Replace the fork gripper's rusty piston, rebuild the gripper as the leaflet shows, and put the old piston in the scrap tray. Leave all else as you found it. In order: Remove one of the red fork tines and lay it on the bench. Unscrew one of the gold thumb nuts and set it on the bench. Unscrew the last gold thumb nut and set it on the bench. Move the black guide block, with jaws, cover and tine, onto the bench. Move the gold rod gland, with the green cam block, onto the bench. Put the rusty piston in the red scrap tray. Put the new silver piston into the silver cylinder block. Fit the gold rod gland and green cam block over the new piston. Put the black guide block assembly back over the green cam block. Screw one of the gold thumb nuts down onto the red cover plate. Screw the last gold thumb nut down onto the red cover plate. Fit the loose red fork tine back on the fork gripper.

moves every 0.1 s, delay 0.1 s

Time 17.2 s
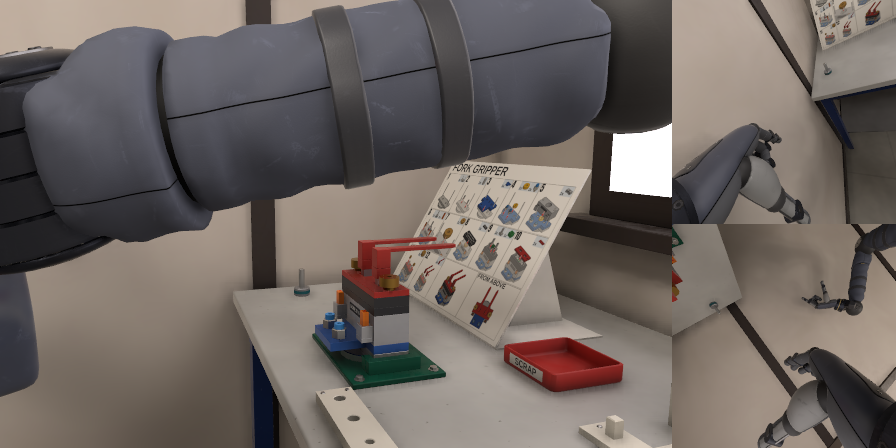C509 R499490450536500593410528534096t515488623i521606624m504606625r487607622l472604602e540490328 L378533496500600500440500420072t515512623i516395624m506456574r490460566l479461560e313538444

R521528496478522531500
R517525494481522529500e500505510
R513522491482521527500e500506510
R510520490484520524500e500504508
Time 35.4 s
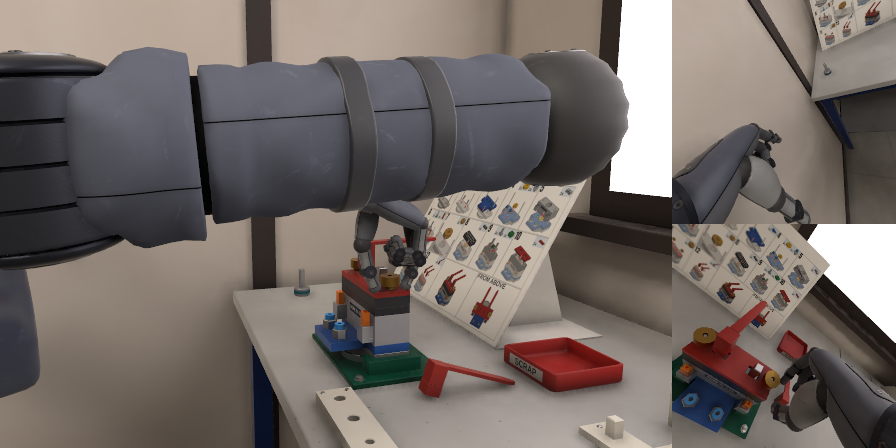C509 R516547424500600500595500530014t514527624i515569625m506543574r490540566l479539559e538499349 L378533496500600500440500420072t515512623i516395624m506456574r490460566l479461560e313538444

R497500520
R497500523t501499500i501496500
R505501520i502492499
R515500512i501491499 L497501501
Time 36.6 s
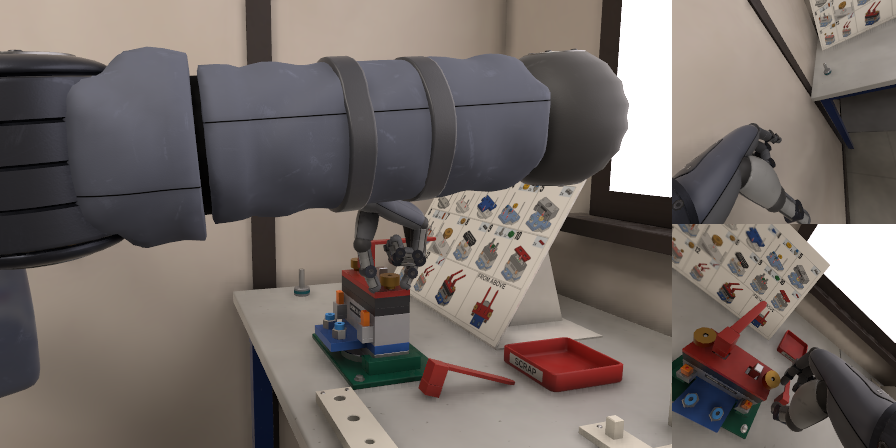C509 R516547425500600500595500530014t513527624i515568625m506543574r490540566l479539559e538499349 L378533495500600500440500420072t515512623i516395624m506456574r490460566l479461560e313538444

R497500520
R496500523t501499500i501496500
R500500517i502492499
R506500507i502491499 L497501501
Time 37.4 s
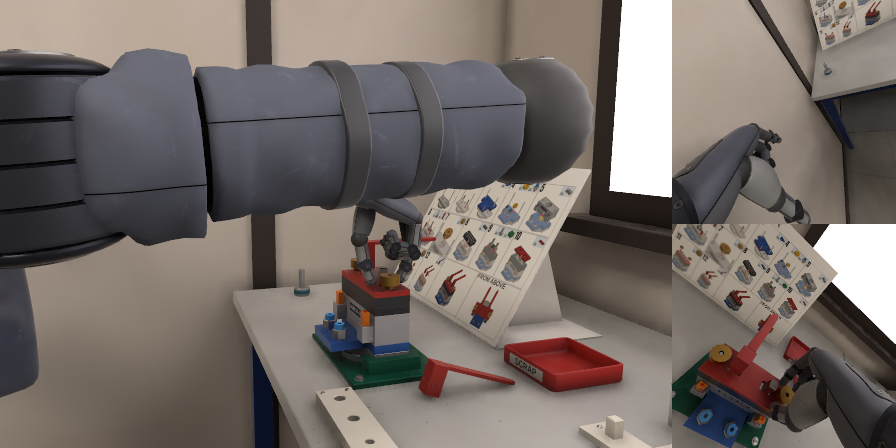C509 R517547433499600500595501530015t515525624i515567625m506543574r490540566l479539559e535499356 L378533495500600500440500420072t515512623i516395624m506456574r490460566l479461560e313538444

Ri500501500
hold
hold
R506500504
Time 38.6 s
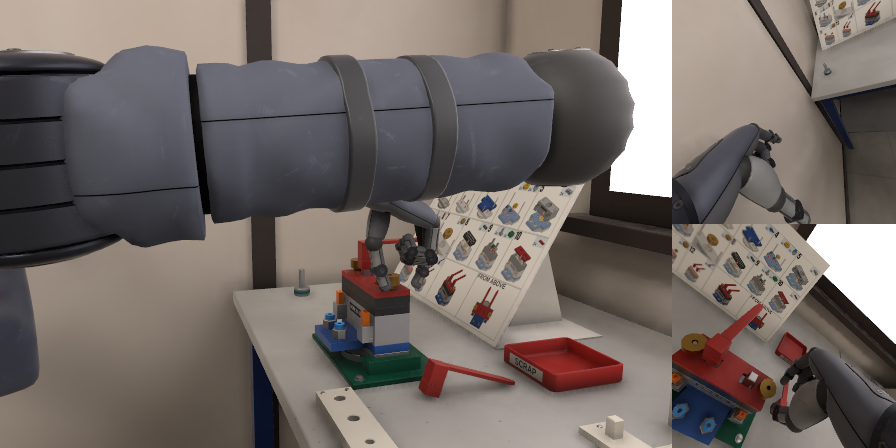C509 R519547425499600500595501530015t514526624i515568625m506543574r490540566l479539559e538499348 L378533495500600500440500420072t515512623i516395624m506456574r490460566l479461560e313538444

R490500514
R497500520t502498500
R496500523t501499500i501497500
R505501520500498500500i502493499
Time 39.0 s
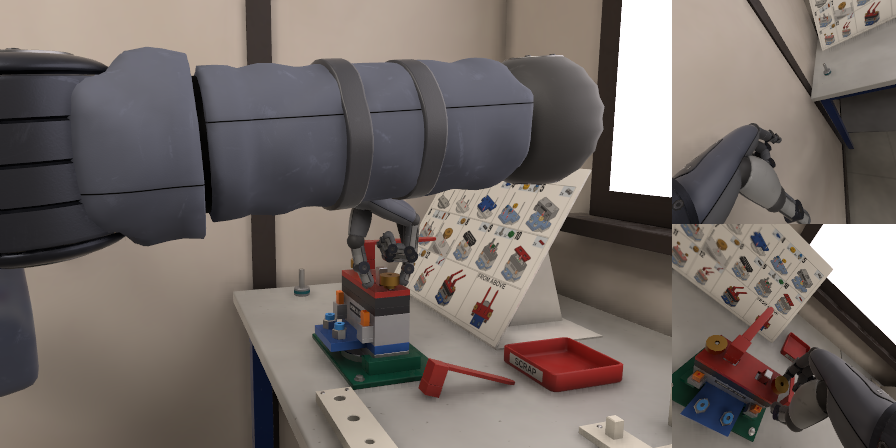C509 R515547429500600500596500529018t514526624i514574626m506543574r490540566l479539559e536499354 L378533495500600500440500420072t515512623i516395624m506456574r490460566l479461560e313538444

R516500511i501492499 L497501501
R518499495i500497500 L499499499
R514500483i499500500e507496480 L502498498
R512501480i500501500e507498479 L502499499
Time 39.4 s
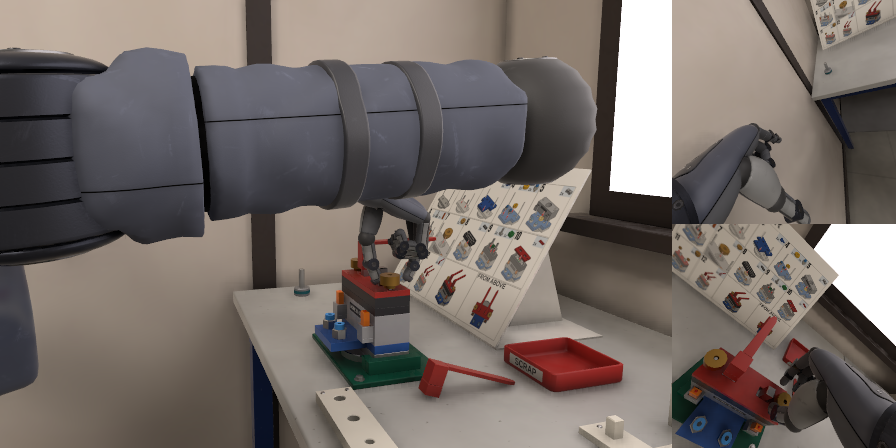C509 R520547433499600500595501531018t519522625i515568625m506543574r490540566l479539559e536500355 L377534496500600500440500420072t515512623i516395624m506456574r490460566l479461560e313539444

R510501480t494506499i500501500e506499480
R493501483t494509499e502500492
R475500489t498506499
R477499502t500501500
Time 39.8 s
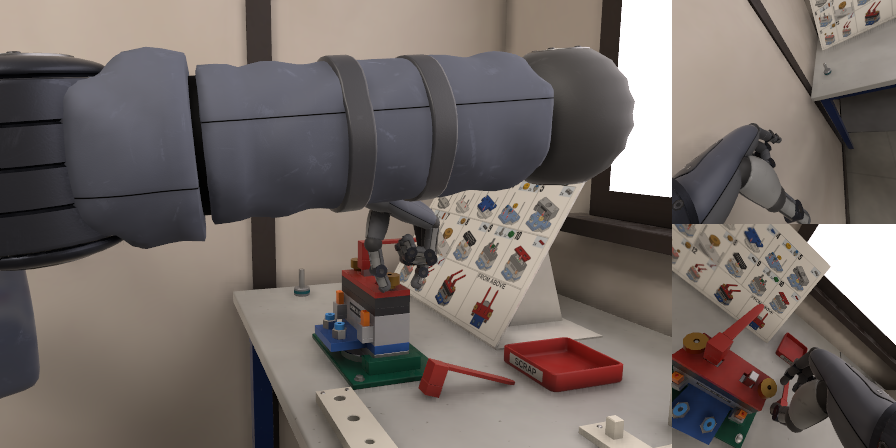C509 R519547425500600500595500531015t514526624i515569625m506543574r490540566l479539559e538499348 L378533495500600500440500420072t515512623i516395624m506456574r490460566l479461560e313538444

R490499514
R497500520
R497501523i501496500
R505501520t501499500i502493499 L498501501
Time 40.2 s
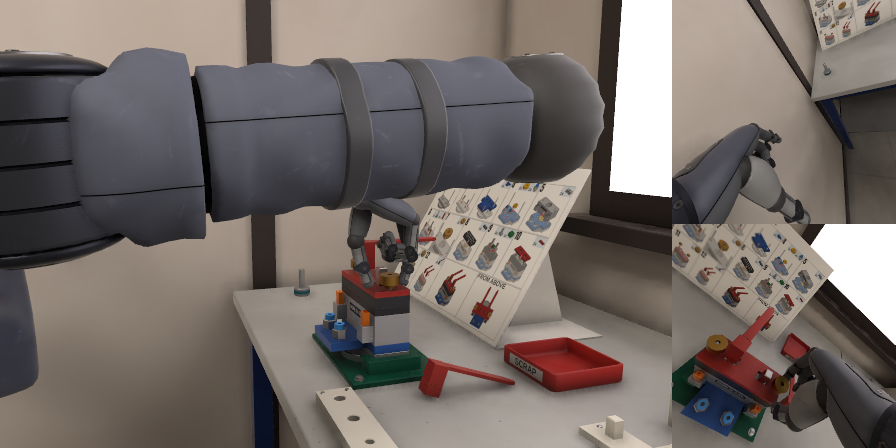C509 R515547429500600500595500530018t514526624i514575626m506543574r490540566l479539559e536499354 L378533495500600500440500420072t515512623i516395624m506456574r490460566l479461560e313538444

R516499511i502492499
R517499495i500498499
R513500483i499500500 L503499499
R512500480t497501500e507498479
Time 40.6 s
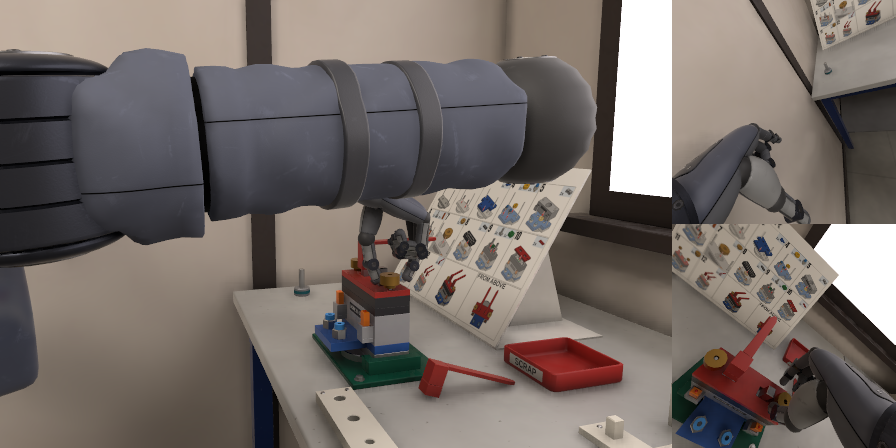C509 R519547433499600500595500531018t520523625i516567625m506543574r490540566l479539559e536499355 L377534496500600500440500420072t515512623i516395624m506456574r490460566l479461560e313539444

R511501481t493505500e506497480
R494501483t494509499
R475501488
R477500501t500501499
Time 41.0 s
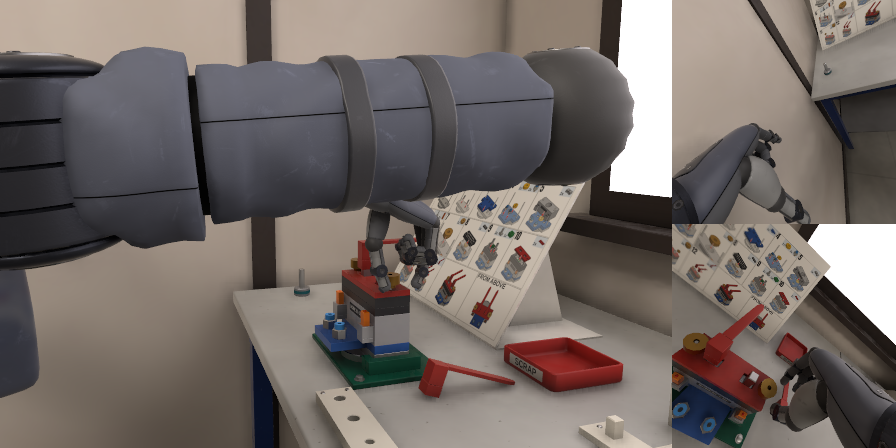C509 R519547425500600500595500531015t514525625i515568625m506543574r490540566l479539559e538499348 L378533496500600500440500420072t515512623i516395624m506456574r490460566l479461560e313538444

R490499514t501499500
R496500520t502499500 L500500500
R497500523i501497500
R505500520i502493499 L498501501
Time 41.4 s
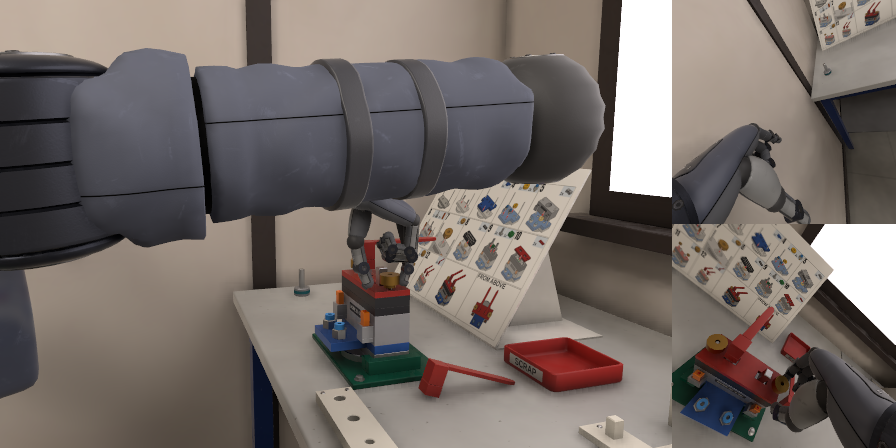C509 R515547430500600500595500530019t514525624i514575626m506543574r490540566l479539559e536499354 L378533495500600500440500420072t515512623i516395624m506456574r490460566l479461560e313538445

R515499512i502492499
R517499496i500498499
R514500483e507499481 L503499499
R513501479i499501500e507496478 L502499499
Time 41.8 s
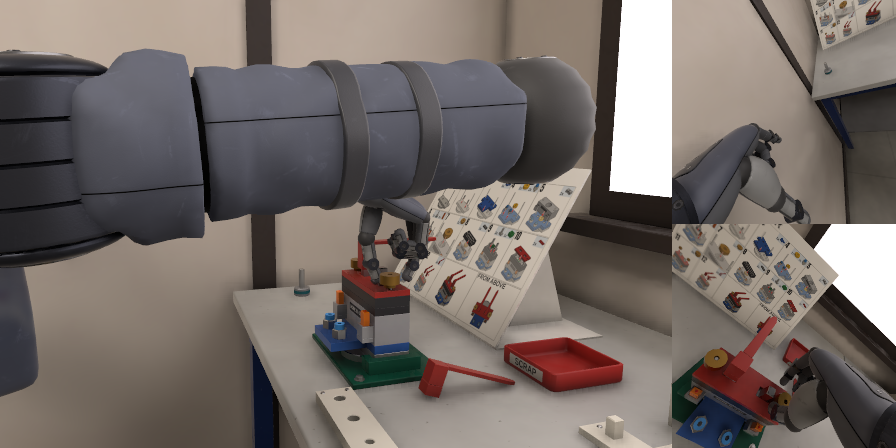C509 R519546433499600500595501531018t520523625i516567625m506543574r490540566l479539559e536500355 L377534496500600500440500420072t515512623i516395624m506456574r490460566l479461560e313539444

R511501480t493505500e506499480
R493501484t494509499e503502491
R474501489e498499506
R477500501t500501499
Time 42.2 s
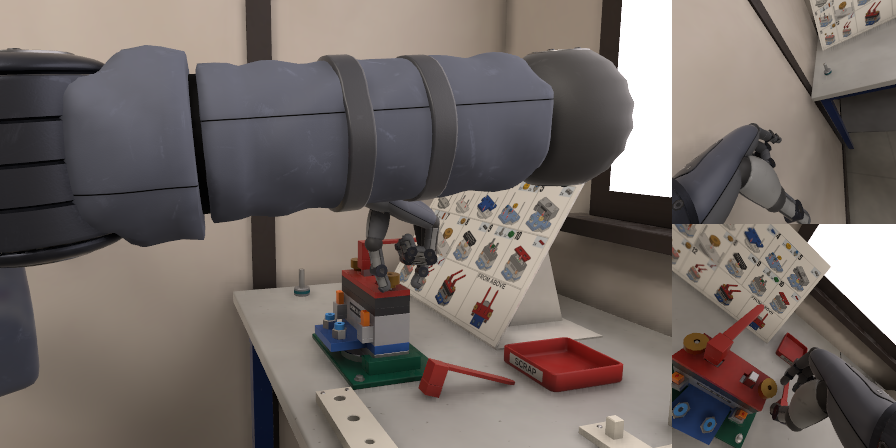C509 R519547425500600500595500531015t514525625i515568625m506543574r490540566l479539559e538499348 L378533495500600500440500420072t515512623i516395624m506456574r490460566l479461560e313538444

R491499514t501499500
R497500520
R497500523i501497500
R505500520i502493500
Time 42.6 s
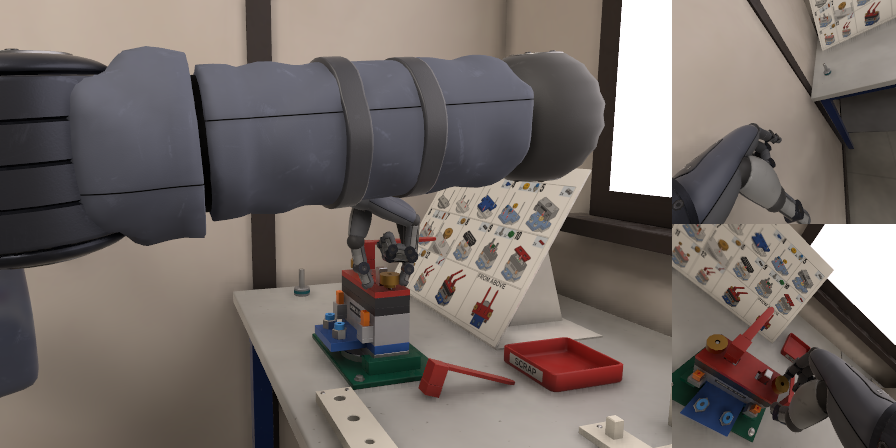C509 R515547430500600500595500530019t514525624i514574626m506543574r490540566l479539559e536499354 L378533495500600500440500420072t515512623i516395624m506456574r490460566l479461560e313538444

R515499512i502492499 L497501501
R517499496i500498500
R514500483 L502499498
R512501479
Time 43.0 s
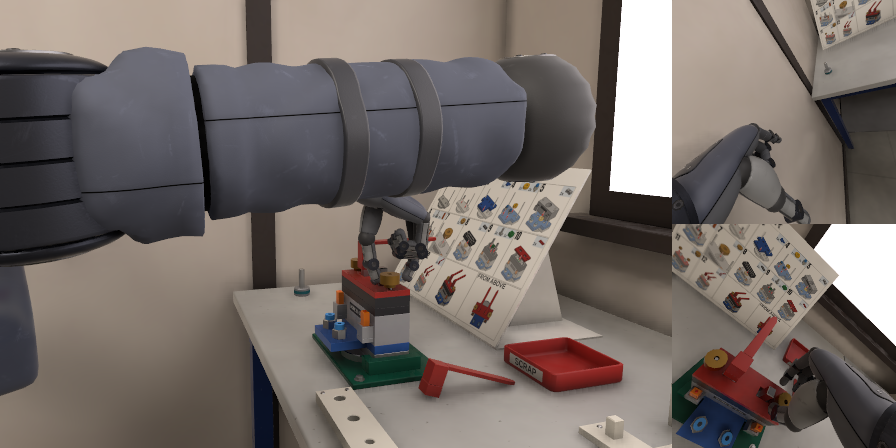C509 R519547433499600500595501531018t519522625i516567625m506543574r490540566l479539559e536499355 L377534496500600500440500420072t515512623i516395624m506456574r490460566l479461560e313539444

R510501480t494506499 L501499500
R493501484t495509499e502497492
R475500489t499506499
R478499501t501501500
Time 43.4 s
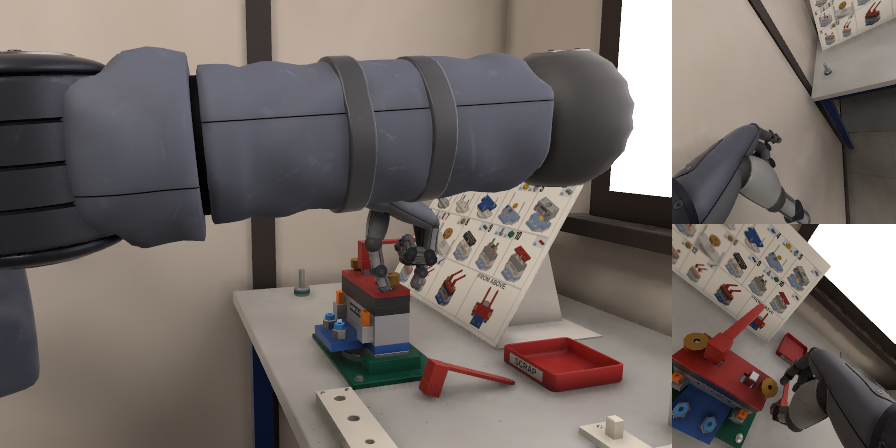C509 R519547425500600500595500531015t514526624i515568626m506543574r490540566l479539559e538499348 L378533495500600500440500420072t515512623i516395624m506456574r490460566l479461560e313538444

R490500514t501499500
R496501520
R497501523
R505501520i502493499
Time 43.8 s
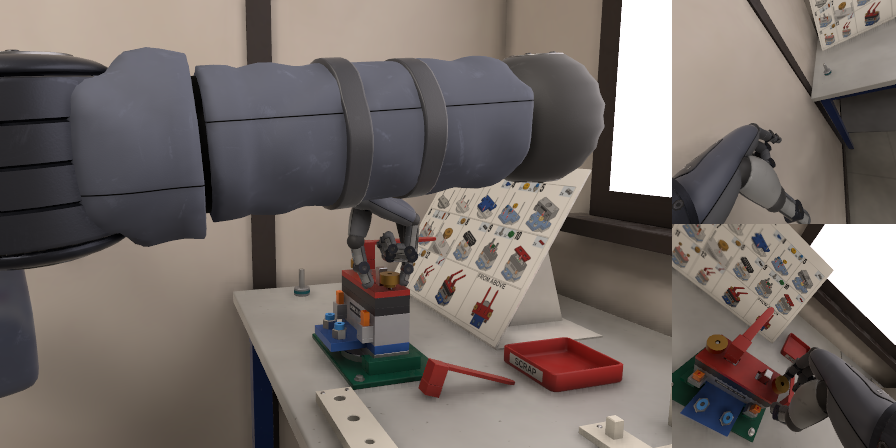C509 R515547430500600500595500530018t515525624i514574626m506543574r490540566l479539559e536499354 L378533495500600500440500420072t515512623i516395624m506456574r490460566l479461560e313538445

R515499512i502492498 L497501501
R517499496i500498499
R514500482 L502499498
R513500479i499502501e507497478
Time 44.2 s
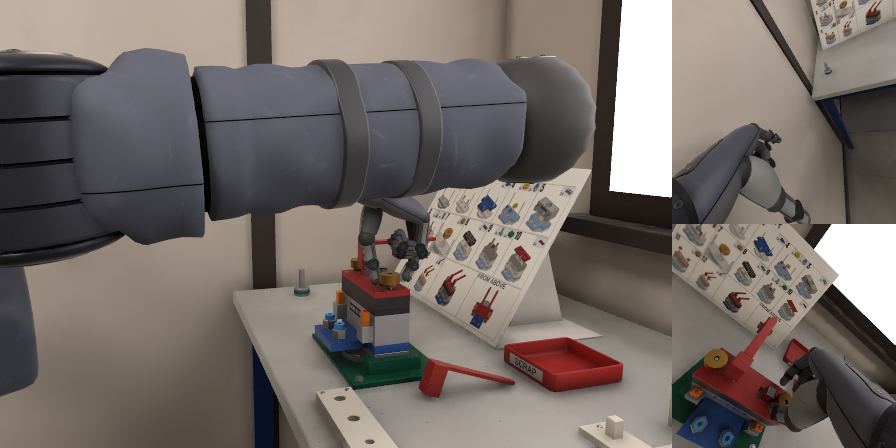C509 R519547433499600500595500531018t519522625i516567625m506543574r490540566l479539559e536499355 L377533496500600500440500420072t515512623i516395624m506456574r490460566l479461560e313539444

R512501481t494505499
R500501490t497509499
R486501498t500504500
R487500501t500501500
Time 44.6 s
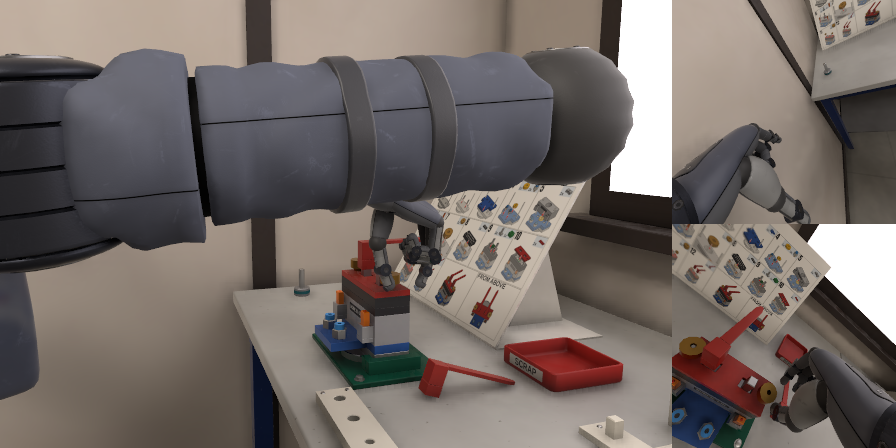C509 R521547426500600500595500531016t514526624i515569626m506543574r490540566l479539559e538499348 L378533495500600500440500420072t515512623i516395624m506456574r490460566l479461560e313539444

Rt501499500
hold
R501500499
R500500500
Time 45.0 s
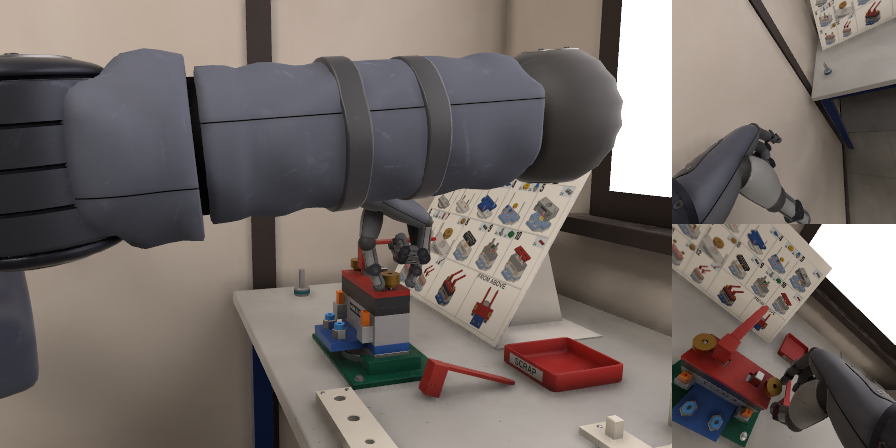C509 R519547427500600500595500531016t515525624i515569626m506543574r490540566l479539559e537499350 L378533496500600500440500420072t515512623i516395624m506456574r490460566l479461560e313538445

hold
hold
hold
R493500494
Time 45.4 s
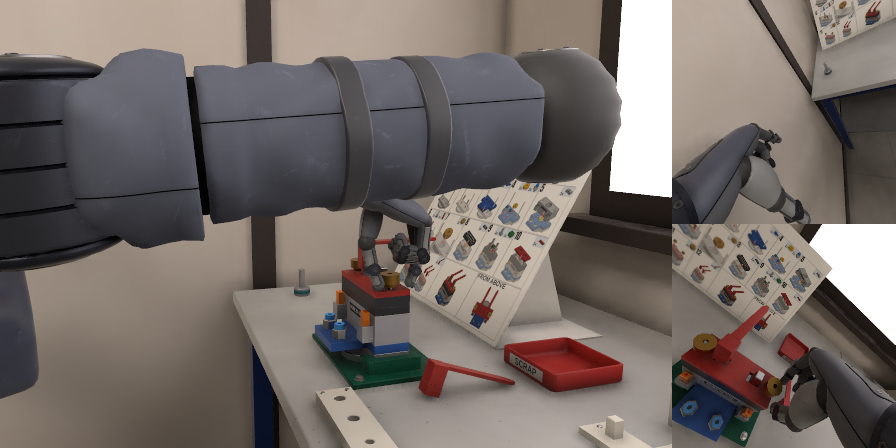C509 R519547427500600500595500531016t515525624i515569626m506543574r490540566l479539559e537499350 L378533496500600500440500420072t515512623i516395624m506456574r490460566l479461560e313538445

R486500490
R489500500
R496500514
R498500520
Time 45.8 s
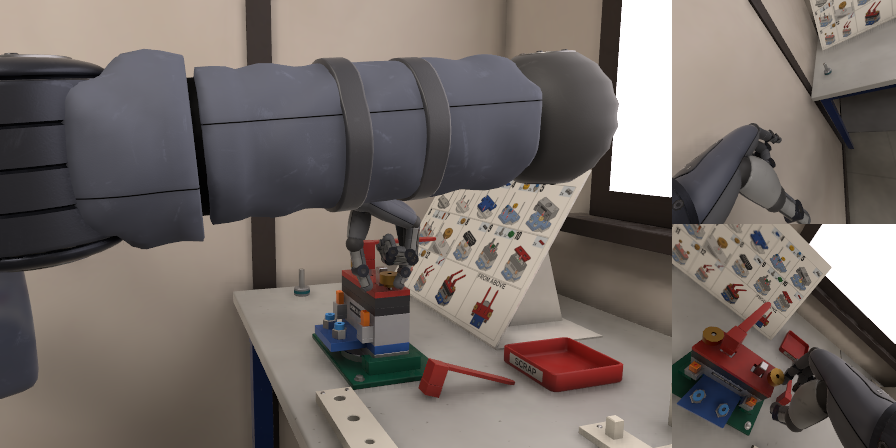C509 R515547425500600500595500531016t515525624i515569626m506543574r490540566l479539559e537499351 L378533495500600500440500420072t515512623i516395624m506456574r490460566l479461560e313538444

R496500522i501496499
R505500517i501492499
R517500509i501492499
R519500495i500498500e505498487
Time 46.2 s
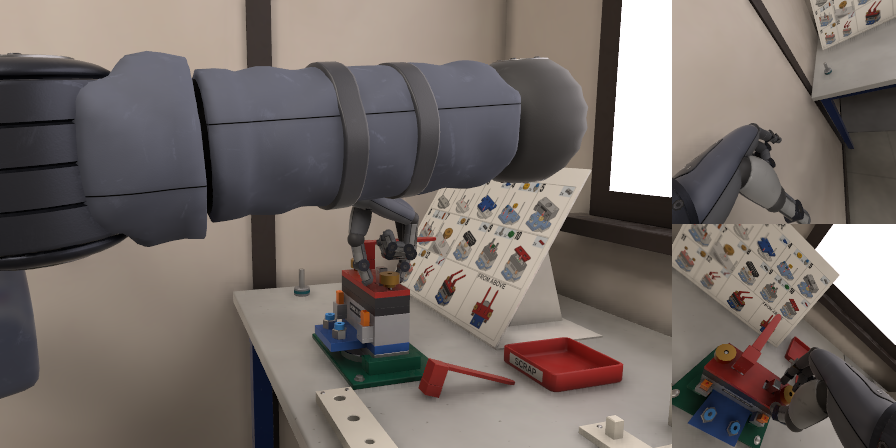C509 R517547434500600500595500531016t515525624i515568625m506543574r490540566l479539559e535499357 L377534496500600500440500420072t515512623i516395624m506456574r490460566l479461560e313538444

R513500484e506498483
R511500481i500502500e507498479
R511501483500502500500t496508499
R500500491500508500500t499509499
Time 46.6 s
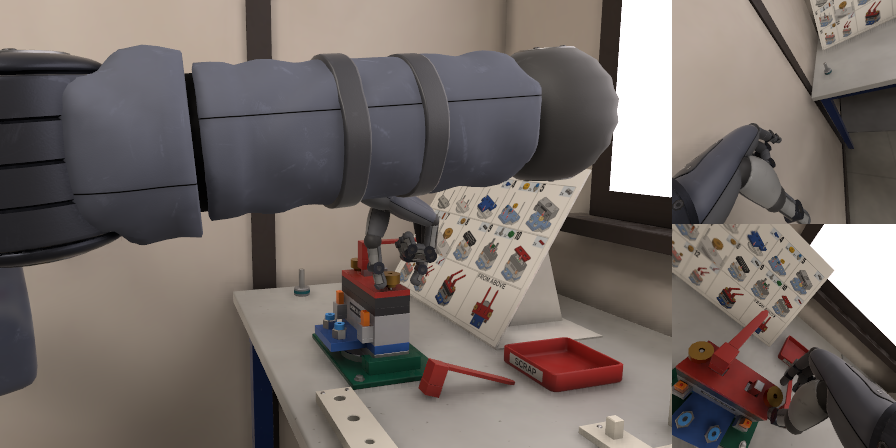C509 R521547429500600500595500531022t515519625i515568625m506543574r490540566l479539559e537499351 L377534496500600500440500420072t515512623i516395624m506456574r490460566l479461560e313538444

R486500499500513500500t500504499e493494519
R484500508500516500500t501500500e489488528
R490499512499516499500t501503500i500496500e488484527
R497500509499510500500e491488518
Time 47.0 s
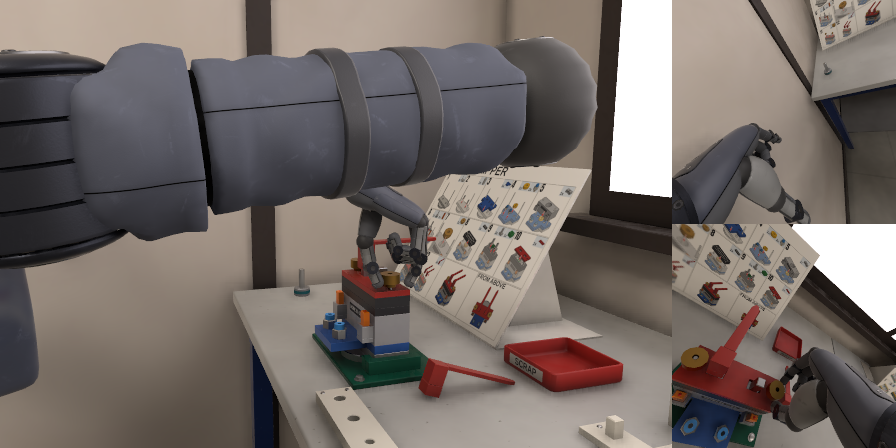C509 R518547429500600500599500511014t515526624i515568625m506543574r490540566l479539559e535496355 L377533496500600500440500420072t515512623i516395624m506456574r490460566l479461560e313538444

R501501503500504500500t500504500i500495500e496493506
Rt500504499i500495499e500496499
Rt501516495i502485495m500500497r500500497l500500498
Rt503527490i504475490
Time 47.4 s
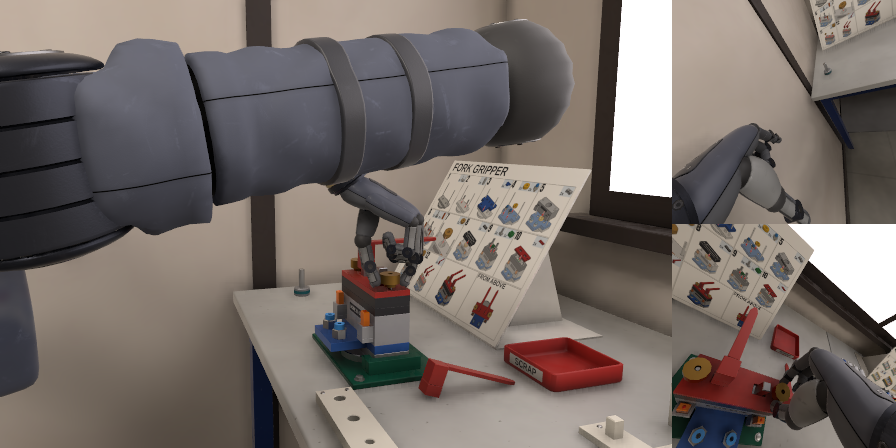C509 R518547430500600500600500504011t515528624i515565625m506543574r490540566l479539559e533492360 L378533496500600500440500420072t515512623i516395624m506456574r490460566l479461560e313538444

R500500500t503530488i505473488m500500497r500500497l500500497
Ri505472488m500500497r500500497
R500499500500498500500t503529488m500500497r500500497l501501498
R500499500500492500500m500500497r500500497l501501498e502493493
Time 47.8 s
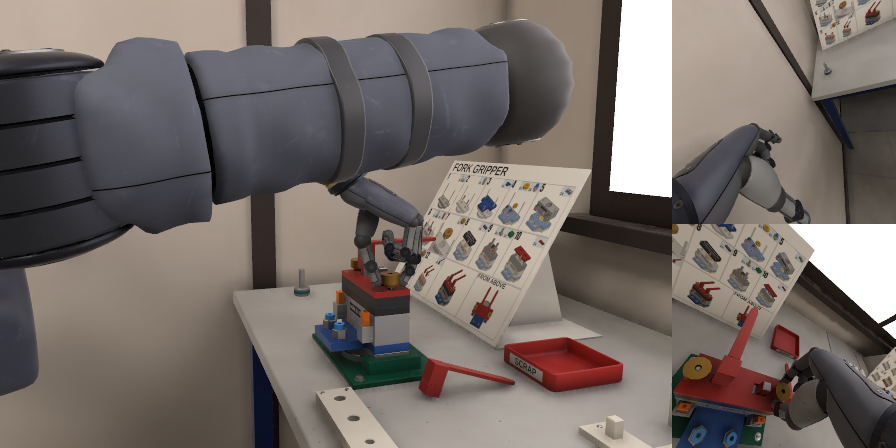C509 R518547430500600500600500505008t514530624i516564625m507543570r490540562l479539556e533492360 L378533496500600500440500420072t515512623i516395624m506456574r490460566l479461560e313538444

R500498500500485500500t505529489m500500497r500500497l501501498
R500498499500481500500
R500498500500480500500t508528489m500500497r500501497l500500498
R500498500500480500500
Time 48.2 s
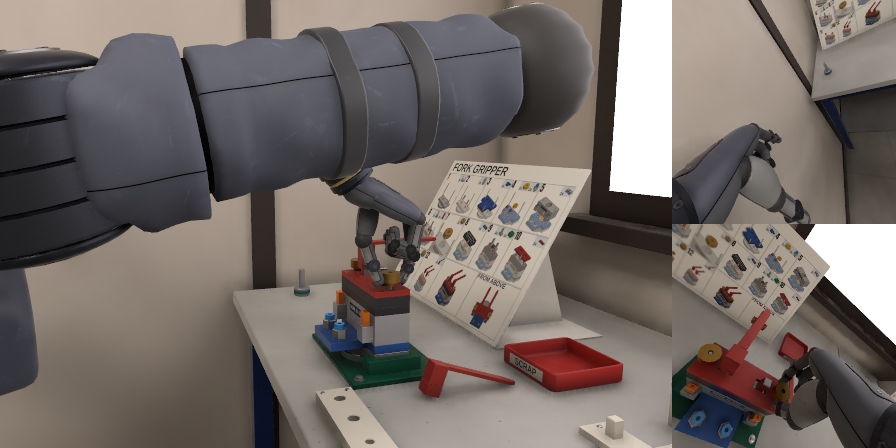C509 R517547430500600499596500528008t512531623i518564625m507543567r490540559l479541554e535491355 L378533496500600500440500420072t515512623i516395624m506456574r490460566l479461560e313538444

R500498500501481500500m500500497l500500498
R500498500501481501500t507527489i503474489m500501498r499501498l500501498
R500499500500482501500t504527489i502473488m500501498
R500499499500489500500
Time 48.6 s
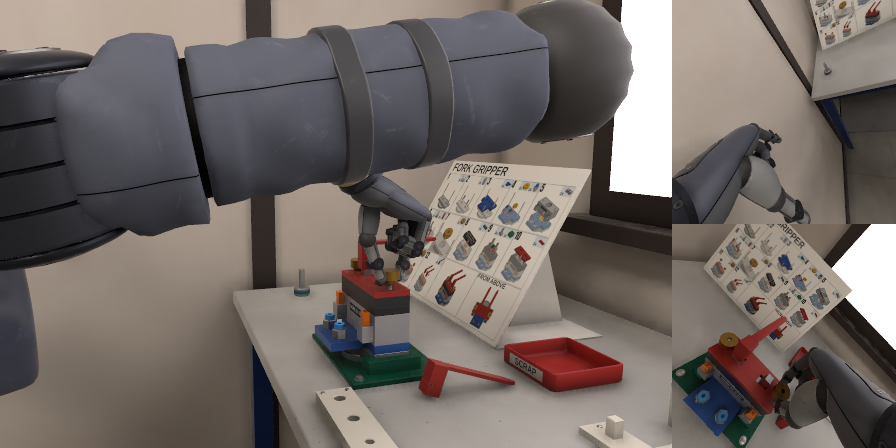C509 R518546430500600500584500554004t516533623i515561624m507544564r490542556l479541551e537492347 L378533496500600500440500420072t515512623i516395624m506456574r490460566l479461560e313538444

hold
hold
hold
R500493500
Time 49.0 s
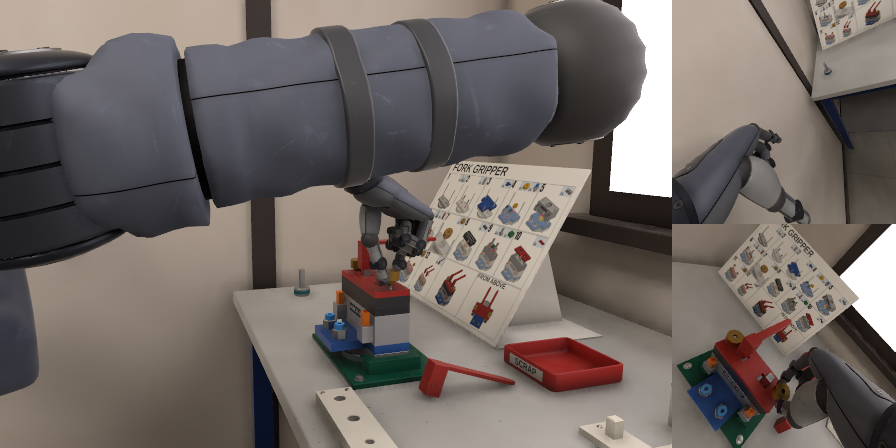C509 R517546430500600500580500560003t511534623i520560625m507544563r490542556l479541551e538492345 L378534496500600500440500420072t515512623i516395624m506456574r490460566l479461560e313538444

R500485499t508528489i502473487m500501500r500501500
R499482493
R498486486500501500500
R498500479500502500500
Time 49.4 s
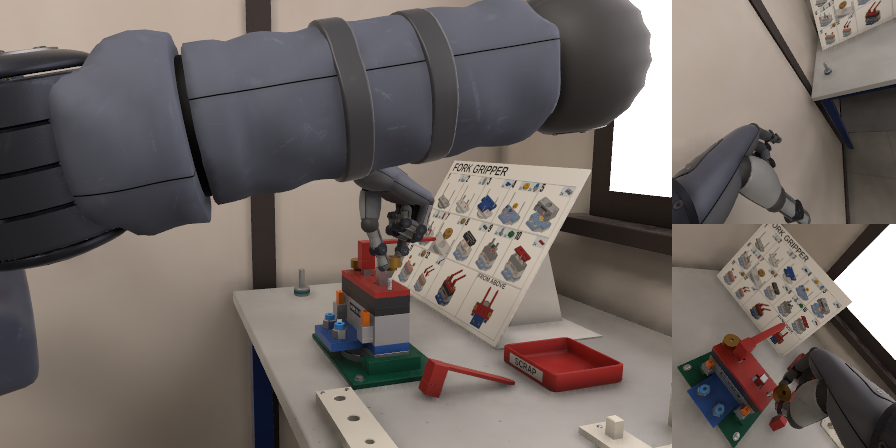C509 R517540428500600500580500559006t510532624i516560625m507545563r490543556l479541551e538490344 L378534496500600500440500420072t515512623i516395624m506456574r490460566l479461560e313538444

R498517475500503500500
R498529477500503500500t507532486i505473487
R498533483
R498536488499501500500t506532487
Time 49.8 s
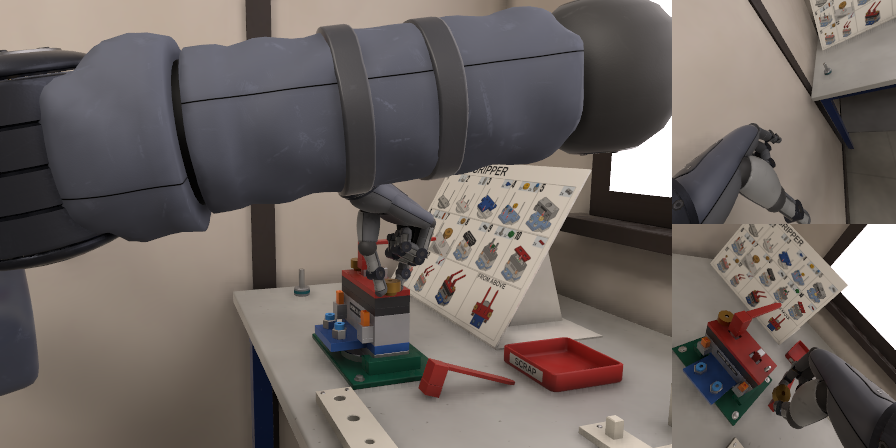C509 R516546420500600501583500556007t511531624i516561625m507545563r490543556l479541551e540493337 L378533496500600500440500420072t515512623i516395624m506456574r490460566l479461560e313538444

R498537490499501500500e502514497
R499537489500501500500e502514495
R499534489500501500500e502515495
R499528491500501500500e501513497
